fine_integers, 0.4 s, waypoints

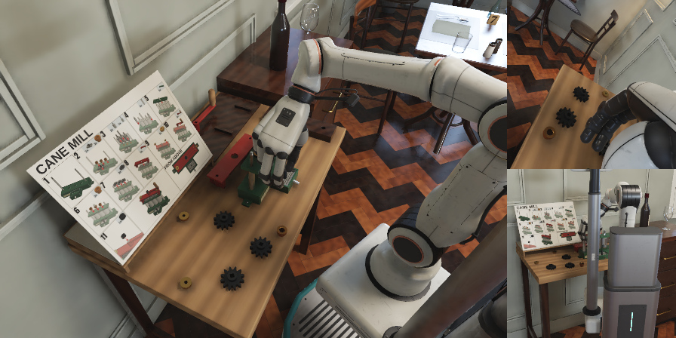R 385 144 149, 1 1 -100, -24 97 0, 40, tips 21 36 176, 34 97 178, 9 97 178, -14 57 94, -30 56 85. Camera -29 578 792, 53 -43 -73, -63 -78 0
38460,14414,14857,-3834,31057,101,3959,2140,3573,17594,3372,9661,17756,915,9662,17772,-1384,5690,9353,-2993,5555,8497

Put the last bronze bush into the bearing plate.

31706,19612,5456,-10829,29587,263,3952,2154,3565,17596,3371,9668,17754,917,9670,17769,-1390,5703,9378,-2951,5556,8496
